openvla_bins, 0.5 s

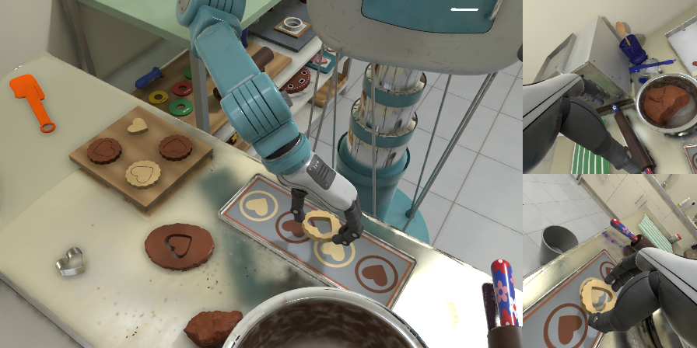R 90 74 715, -2 66 75, 90 35 -28, 50, tips 15 12 124, 21 79 125, 4 75 125. L 217 -64 374, -3 66 75, 21 -73 65, 96, tips 15 12 123, 21 -106 124, 4 -106 125. Base. Camera 640, 3 -66 -75

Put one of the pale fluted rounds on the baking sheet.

141 144 131 128 110 107 90 127 128 128 128 128 128 128 129 129 128 128 128 128 128 128 255 128 128 128 128 128 128 128 128 128 128 128 128
